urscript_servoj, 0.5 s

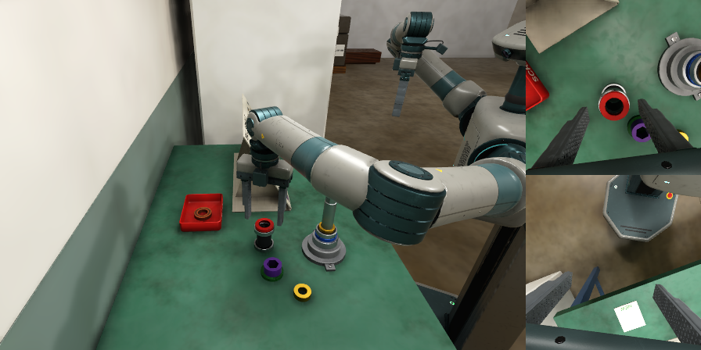R joints 118 38 -68 130 -47 103 -78, 339 -155 273, 0 0 -100, 0 100 0, 128. L joints 118 59 -113 99 104 -89 135, 587 412 105, 0 0 -100, -99 -13 0, 77. Torso joints 604. Base. Camera 321 998 616, 36 -78 -51, -90 -43 1
servoj([2.0591, 0.6579, -1.1821, 2.2762, -0.8136, 1.7900, -1.3566]) # right
rq_move(0) # right
servoj([2.0544, 1.0262, -1.9703, 1.7276, 1.8137, -1.5493, 2.3546]) # left
rq_move(101) # left
set_torso([0.604])
set_base([0.000, 0.000, 0.0000])

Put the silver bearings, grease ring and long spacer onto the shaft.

servoj([1.9766, 1.0412, -1.9845, 1.7532, 1.7572, -1.4710, 2.3665]) # left
set_base([0.000, 0.000, -0.0005])
